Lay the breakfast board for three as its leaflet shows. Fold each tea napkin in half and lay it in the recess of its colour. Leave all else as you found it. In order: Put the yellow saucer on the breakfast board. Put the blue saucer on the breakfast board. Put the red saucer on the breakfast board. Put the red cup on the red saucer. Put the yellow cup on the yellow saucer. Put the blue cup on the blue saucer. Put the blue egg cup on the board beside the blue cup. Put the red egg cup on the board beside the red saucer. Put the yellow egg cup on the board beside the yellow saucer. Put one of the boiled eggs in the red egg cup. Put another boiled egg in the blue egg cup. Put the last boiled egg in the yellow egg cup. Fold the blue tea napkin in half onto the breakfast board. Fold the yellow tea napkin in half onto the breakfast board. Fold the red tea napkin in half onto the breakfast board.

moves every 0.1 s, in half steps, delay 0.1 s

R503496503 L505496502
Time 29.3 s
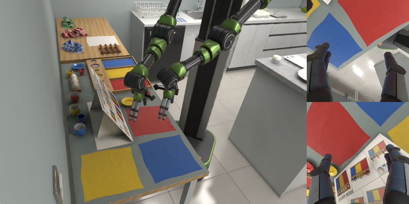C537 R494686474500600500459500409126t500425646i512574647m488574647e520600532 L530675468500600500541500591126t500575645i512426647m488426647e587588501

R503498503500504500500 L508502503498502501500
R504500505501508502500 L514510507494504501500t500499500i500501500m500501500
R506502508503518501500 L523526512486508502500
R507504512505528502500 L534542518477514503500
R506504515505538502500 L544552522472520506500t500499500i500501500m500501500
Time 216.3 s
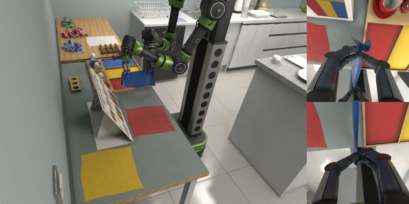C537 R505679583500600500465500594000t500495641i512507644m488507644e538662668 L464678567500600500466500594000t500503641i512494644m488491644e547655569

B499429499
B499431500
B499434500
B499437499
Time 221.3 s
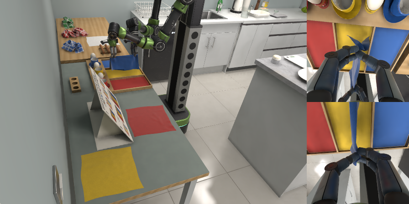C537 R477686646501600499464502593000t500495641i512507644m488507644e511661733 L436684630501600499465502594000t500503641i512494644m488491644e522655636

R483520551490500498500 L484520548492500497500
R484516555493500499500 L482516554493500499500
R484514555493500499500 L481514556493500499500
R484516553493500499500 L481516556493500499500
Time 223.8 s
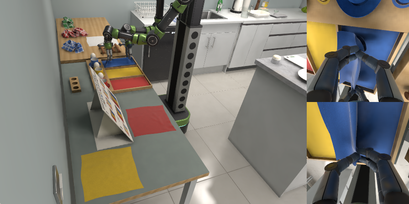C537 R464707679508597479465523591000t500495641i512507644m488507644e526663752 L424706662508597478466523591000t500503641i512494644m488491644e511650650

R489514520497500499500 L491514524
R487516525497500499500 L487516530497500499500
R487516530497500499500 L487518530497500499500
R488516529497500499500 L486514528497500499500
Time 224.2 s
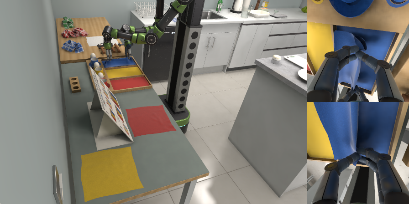C537 R462710682509597477465525590000t500495641i512507644m488507644e527663752 L422709666509597477466525591000t500503641i512494644m488491644e508648652

R488514529 L488512529
R491512525 L492510527
R491508525 L491508525
R492506523 L492506523
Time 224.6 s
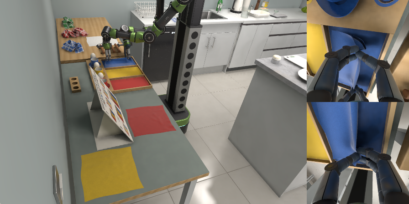C537 R460712686510597476465526590000t500495641i512507644m488507644e527663752 L419711671510597476466526590000t500503641i512494644m488491644e505646654

R493506520 L493506520
R496506517 L495504518
R497504512 L498504512
hold
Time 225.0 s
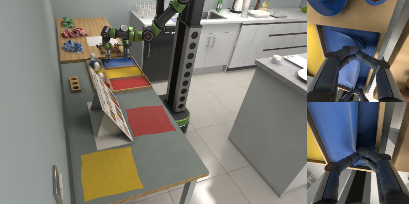C537 R459713690510597476465526590000t500495641i512507644m488507644e527663751 L418712674510597476466526590000t500503641i512494644m488491644e503644656

L501500502
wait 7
R503498501
R501498502
R500496504
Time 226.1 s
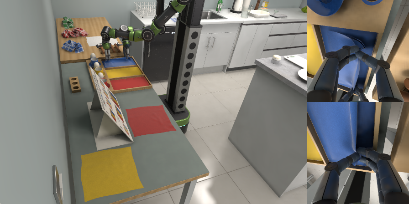C537 R458713691510597476465526590000t500495641i512507644m488507644e527663751 L418713675509597476466526590000t500503641i512494644m488491644e503644656

R498496505 L502496499
R498498505 L501496497
hold
R499498503
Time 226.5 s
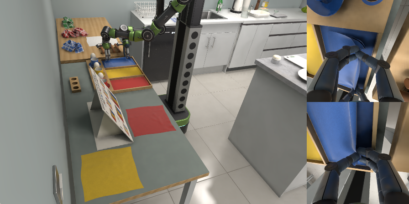C537 R458713691510597476465526590000t500495641i512507644m488507644e527663751 L418712675509597476466526590000t500503641i512494644m488491644e503644656

hold
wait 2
Rt500514493i500487494m500487494 Lt500487493i500511495m500512495
Rt500511495i500490496m500490496 Lt500490495i500508497m500509497
R504498498t500510495i500491496m500491496 L500496500t500491496i500507497m500508497
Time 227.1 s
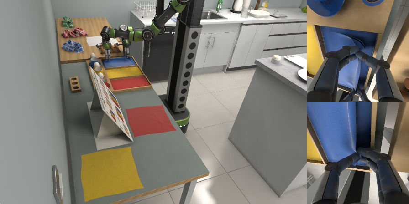C537 R457713692510597476465526590000t500495642i512507645m488508645e527663751 L418712675509597476466526590000t500503641i512494644m488491644e503644656

R504494498t500505498i500494498m500494498 L501494502t500496498i500504498m500505498
R502492499t500496501i500502500m500502500 L501492502t500506502i500496501m500498501
R503490501t500485504i500511502m500511502 L502490504t500516504i500488502m500490502
R501488502t500488504i500509502m500508502 L502486504t500514504i500491502m500493502
R503482501t500483503i500515502m500514502 L502482504t500517503i500486502m500487502
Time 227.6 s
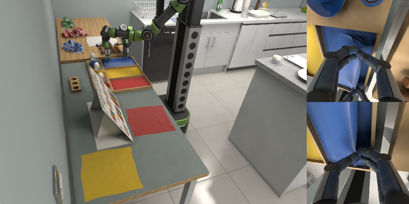C537 R458712692510597476465526590008t500487644i512512646m488513646e527663751 L417711675509597476466526590008t500512644i512487645m488487646e503644656

R503476501503500501500t500495501i500505501m500505501 L502476504t500506501i500495501m500495501
R503468503t500490500i500511500m500511500 L502468504503500503500t500510500i500489500m500489500
R503460503508500503500t500498500i500503500m500503500 L504462505508500503500t500502500i500497500m500497500
R506450499511500504500t500491500i500510500m500510500 L505452502511500504500t500509500i500490500m500490500
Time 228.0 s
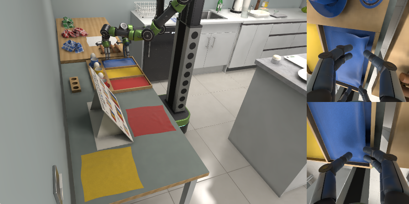C537 R458708692509597477465525590030t500476646i512523647m488523647e527663751 L417707676509597477466525591031t500525646i512477647m488477647e504644656

R510440493516500506500t500497500i500503500m500503500 L510444498515500504500t500503500i500497500m500497500
R514434487518500507500t500493500i500507500m500507500 L511434491518500507500t500508500i500493500m500492500
R518432481521500508500t500498499i500502499m500502499 L516430487521500508500t500503500i500498500m500497500
R517442484518500507500t500495500i500504500m500505500 L516440487518500507500t500504500i500495500m500496500
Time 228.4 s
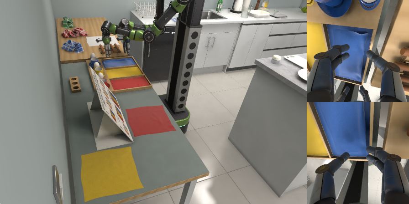C537 R459699692506599486464515592043t500469646i512530647m488529647e526663751 L418698676505599485465516592043t500531646i512471647m488470647e507647653

R514456487513500505500t500497500i500503500m500503500 L512454488515500504500i500497500
R508474494 L508474492m500498500
hold
hold
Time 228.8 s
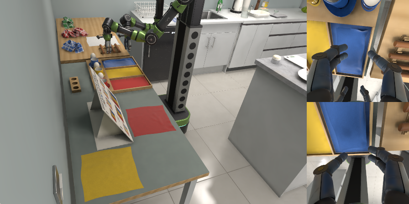C537 R461692690503600493464508593049t500466646i512532647m488532647e525663751 L420692674503600493465508593048t500533646i512468647m488468647e509649651

hold
R502498499
R502488499e497490499 L502488499e500490500
R502472499e497474499 L502472499e500472500
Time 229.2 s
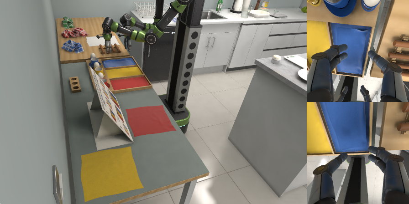C537 R460691690503600493464508593049t500466646i512533647m488533647e524663751 L420691674503600493465507593049t500533646i512467647m488467647e509649651

R502454499e497456499 L502452499e498456501
R502440499e497448497 L503440501e498446501
R503438501e497446497 L503436501e498444501
R502444499e497446499 L503444501e498446501
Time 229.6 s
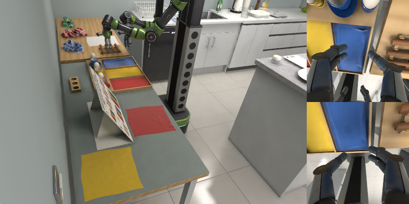C537 R460684690503600493464508593049t500466646i512533647m488533647e524655751 L420684674503600493465507593049t500533646i512467647m488467647e509641651

R502460499e500452500 L502458499e500452500
hold
hold
hold
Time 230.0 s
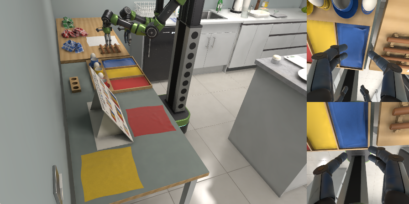C537 R460678690503600493464508593049t500466646i512533647m488533647e524649751 L420677674503600493465507593049t500533646i512467647m488467647e509635651

L502498499
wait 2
R508502488 L508502488
R514506472503500501500t500499500i500501500m500501500 L514506472t500501500i500499500m500499500
R525516441 L526516443503500501500
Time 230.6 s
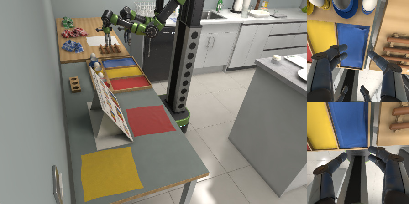C537 R461678689503600493464508593049t500466646i512533647m488533647e524649751 L420678673503600493465507593049t500533646i512467647m488467647e510636650

R532524417 L535524420t500502500
R540532396503500501500m500501500 L544528396503500503500i500499500m500499500
R542536386503502503500t500499500i500501500m500501500 L549530387503502501500i500499500m500499500
R546536384 L551532385503502501500
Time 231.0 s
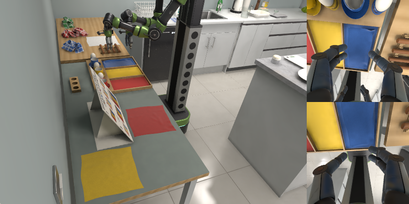C537 R465682678503600495464506593051t500465646i512533647m488533647e522649750 L424681663502600494465506593051t500535646i512467647m488467647e515638646

R548534384501502502500t500499500i500502500m500501500 L549534385503502501500i500499500m500499500
R549534387501500502500t500499500i500501500m500501500 L547538386503500501500m500499500
R547534386503500501500t500499500i500501500m500502500 L546538384503500501500t500501500i500499500
R545536387t500499500m500501500 L546538384503500501500i500499500m500499500
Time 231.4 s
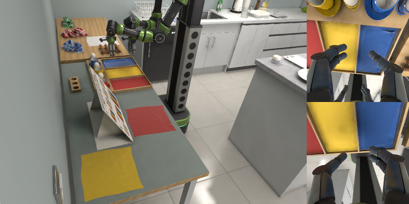C537 R473688657501600498465503594053t500464646i512535647m488534647e516649742 L433687641501600497466503594052t500535646i512466647m488466647e524642639

R544536385503502501500t500499500i500501500m500501500 L547536386503502501500t500502500m500499500
R542536386m500501500 L545534391503502501500i500499500
R538532392501500502500 L543532397503500501500m500499500
R533524414501500502500 L537526419
